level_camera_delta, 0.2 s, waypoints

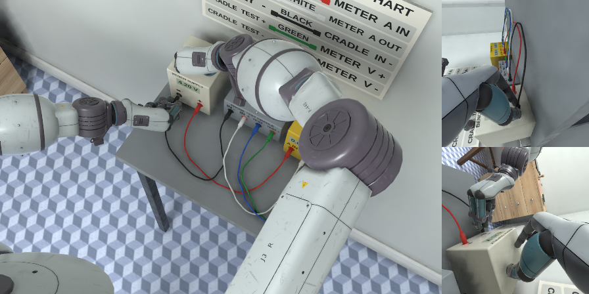R -55 1121 756, 4 81 58, -100 0 8, 26, tips 21 25 153, 22 90 155, 9 54 93. L -131 1240 702, 41 49 77, -90 7 44, 0, tips 21 -46 153, 24 -72 155, 9 -56 81. Base. Camera 1290, 0 91 42, 100 0 0

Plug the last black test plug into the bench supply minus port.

R500511501499500500498t505501501i502499501m500500500 L501503504500500500500t501490497i502511497m500500499 B500500500
